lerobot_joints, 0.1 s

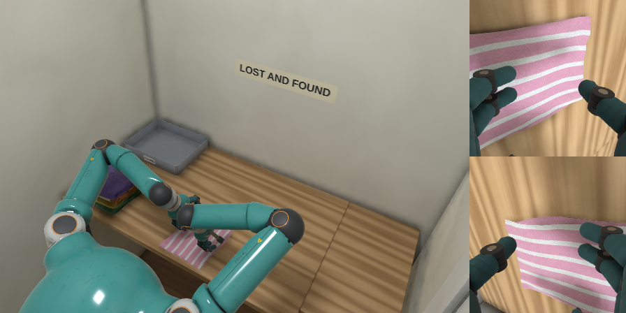R joints 146 52 -96 133 78 -82 -61, 449 -51 884, 53 -5 -85, -84 9 -53, 61, tips 0 -40 146, 12 38 147, -12 38 147. L joints 120 61 -70 136 -111 93 96, 467 77 884, 53 -5 -85, 84 -8 53, 60, tips 0 39 146, 12 -38 147, -12 -38 147. Torso joints 330. Base. Camera -203 -527 1885, 65 42 -63, 57 -82 4
{"right_j1.pos": 145.8, "right_j2.pos": 51.8, "right_j3.pos": -96.2, "right_j4.pos": 132.9, "right_j5.pos": 77.7, "right_j6.pos": -81.8, "right_j7.pos": -60.8, "right_grip.pos": 48, "right_thumb_x.pos": 0.0, "right_thumb_y.pos": -39.6, "right_thumb_z.pos": 145.7, "right_index_x.pos": 11.5, "right_index_y.pos": 38.4, "right_index_z.pos": 146.7, "right_middle_x.pos": -11.5, "right_middle_y.pos": 38.0, "right_middle_z.pos": 146.7, "left_j1.pos": 119.8, "left_j2.pos": 60.6, "left_j3.pos": -70.2, "left_j4.pos": 135.9, "left_j5.pos": -110.8, "left_j6.pos": 92.9, "left_j7.pos": 96.3, "left_grip.pos": 48, "left_thumb_x.pos": 0.0, "left_thumb_y.pos": 39.2, "left_thumb_z.pos": 145.9, "left_index_x.pos": 11.5, "left_index_y.pos": -38.1, "left_index_z.pos": 146.8, "left_middle_x.pos": -11.5, "left_middle_y.pos": -38.4, "left_middle_z.pos": 146.6, "t1.pos": 329.6, "forward.pos": 0.0, "left.pos": 0.0, "turn_left.pos": 0.0}

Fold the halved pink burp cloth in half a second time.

{"right_j1.pos": 144.4, "right_j2.pos": 55.9, "right_j3.pos": -96.9, "right_j4.pos": 134.8, "right_j5.pos": 74.9, "right_j6.pos": -79.2, "right_j7.pos": -66.4, "right_grip.pos": 49, "right_thumb_x.pos": 0.0, "right_thumb_y.pos": -39.9, "right_thumb_z.pos": 145.7, "right_index_x.pos": 11.5, "right_index_y.pos": 38.8, "right_index_z.pos": 146.7, "right_middle_x.pos": -11.5, "right_middle_y.pos": 39.0, "right_middle_z.pos": 146.7, "left_j1.pos": 120.4, "left_j2.pos": 57.1, "left_j3.pos": -71.0, "left_j4.pos": 135.7, "left_j5.pos": -110.9, "left_j6.pos": 96.6, "left_j7.pos": 103.0, "left_grip.pos": 48, "left_thumb_x.pos": 0.0, "left_thumb_y.pos": 39.4, "left_thumb_z.pos": 145.9, "left_index_x.pos": 11.5, "left_index_y.pos": -38.0, "left_index_z.pos": 146.7, "left_middle_x.pos": -11.5, "left_middle_y.pos": -38.7, "left_middle_z.pos": 146.6, "t1.pos": 329.6, "forward.pos": 0.2, "left.pos": 0.0, "turn_left.pos": 0.0}
